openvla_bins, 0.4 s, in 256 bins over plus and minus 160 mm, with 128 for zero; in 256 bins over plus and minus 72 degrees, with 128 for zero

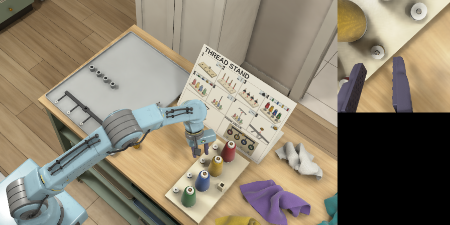R 103 157 1554, 10 83 56, -96 23 -17, 36. Base. Camera 1464, 2 -54 -84

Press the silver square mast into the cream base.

116 119 132 134 143 153 126 128 128 128
